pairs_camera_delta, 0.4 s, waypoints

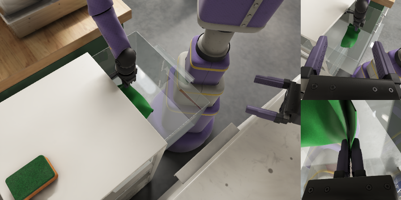R -93 -61 838, -10 38 92, -67 -71 22, 3. L 219 -12 458, -89 -26 38, 42 -81 42, 68. Camera 1464, 5 -44 -90

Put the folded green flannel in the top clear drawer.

R: position x=-2 y=+0 z=+1 rotation rx=+0.0 ry=-0.1 rz=+0.0 grip=-3 | L: position x=+1 y=+1 z=+0 rotation rx=+0.2 ry=-0.1 rz=+0.2
